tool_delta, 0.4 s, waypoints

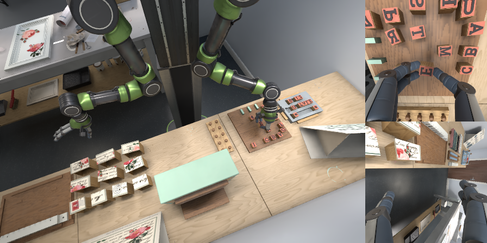R -625 717 306, -67 65 -36, -57 -76 -31, 126, tips 0 -75 146, 12 74 147, -12 74 147. L 371 886 415, -1 100 3, 21 3 -98, 23, tips 0 21 145, 12 -19 147, -12 -20 146. Base. Camera 1799, -9 89 45, 100 10 0

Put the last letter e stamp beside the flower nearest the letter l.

R500500500i500500500m500500500 L655488483500500492485t500491497i500507498m500506498
